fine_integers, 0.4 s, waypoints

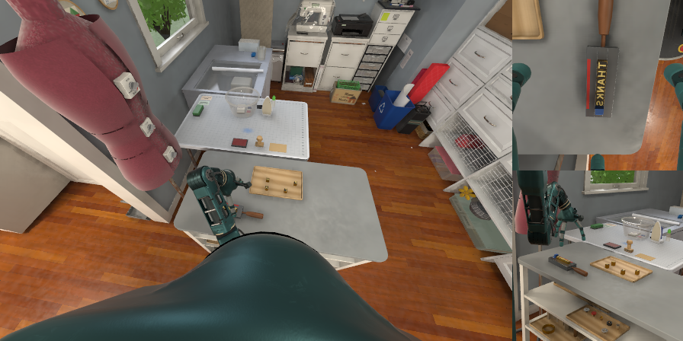R 413 174 890, 0 0 -100, -86 51 0, 148, tips 0 -85 152, 73 42 152, -73 42 152. Base. Camera 102 10 1551, 57 8 -82, 14 -99 0
41322,17426,88995,-15533,27267,-34,14780,0,-8463,15246,7292,4210,15221,-7291,4210,15227,0,0,0

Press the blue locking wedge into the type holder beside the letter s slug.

done
